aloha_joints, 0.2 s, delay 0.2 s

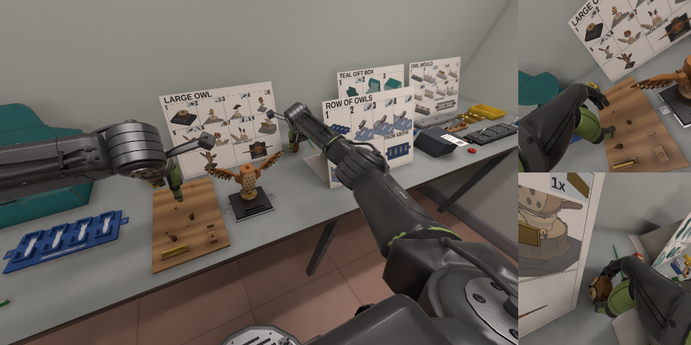R joints 73 31 -58 40 33 -71 56, 689 -434 26, 0 0 -100, 67 -74 0, 48, tips 15 15 124, 24 77 125, 6 78 125, -10 40 64, -21 39 57. L joints 104 26 -94 113 65 -88 93, 472 41 153, 0 -1 -100, -100 -9 0, 41, tips 15 -19 124, 24 -75 125, 6 -75 125, -10 -40 66, -21 -39 60. Torso joints 330. Base. Camera 101 -32 504, 68 -27 -68, -37 -93 0
[1.818, 0.453, -1.639, 1.974, 1.139, -1.544, 1.631, 0.43, 0.015, -0.019, 0.124, 0.024, -0.075, 0.125, 0.006, -0.075, 0.125, -0.010, -0.040, 0.066, -0.021, -0.039, 0.060, 1.272, 0.548, -1.011, 0.707, 0.575, -1.232, 0.986, 0.50, 0.015, 0.015, 0.124, 0.024, 0.077, 0.125, 0.006, 0.078, 0.125, -0.010, 0.040, 0.064, -0.021, 0.039, 0.057, 0.330, 0.000, 0.000, 0.000]

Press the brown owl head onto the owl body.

[1.818, 0.453, -1.639, 1.975, 1.139, -1.545, 1.631, 0.43, 0.015, -0.019, 0.124, 0.024, -0.074, 0.125, 0.006, -0.076, 0.125, -0.010, -0.040, 0.066, -0.022, -0.039, 0.059, 1.286, 0.552, -1.008, 0.714, 0.578, -1.249, 0.978, 0.34, 0.016, 0.033, 0.121, 0.023, 0.065, 0.123, 0.006, 0.068, 0.123, -0.010, 0.040, 0.058, -0.021, 0.040, 0.053, 0.330, 0.000, 0.000, 0.000]
